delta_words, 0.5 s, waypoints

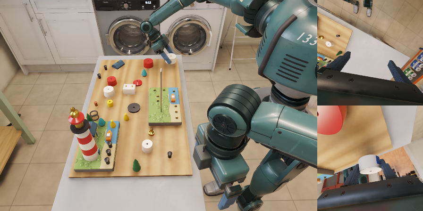R 59 680 1012, 59 79 -20, 32 0 95, 57. L 108 446 218, 0 100 0, 27 0 -96, 110. Base. Camera 1595, -1 72 69, 100 1 0

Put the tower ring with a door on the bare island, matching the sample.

R left 15 up 112 near 123 cw 34 close 10 B500500500
